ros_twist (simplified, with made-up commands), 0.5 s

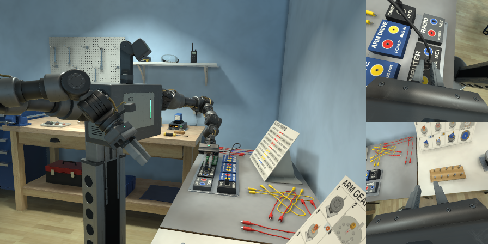R 472 -365 279, 64 30 -71, 42 -91 0, 32. L 366 276 60, 24 -63 -74, -94 -35 0, 17. Base. Camera 947 -925 513, -52 84 -16, 85 53 3

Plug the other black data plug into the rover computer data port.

right_twist: {linear: {x: 0.000, y: 0.000, z: 0.000}, angular: {x: 0.00, y: 0.00, z: 0.00}}
right_gripper: {position: 0.032}
left_twist: {linear: {x: 0.001, y: -0.001, z: -0.026}, angular: {x: 0.00, y: 0.00, z: 0.00}}
left_gripper: {position: 0.000}
cmd_vel: {linear: {x: 0.000, y: 0.000}, angular: {z: 0.000}}
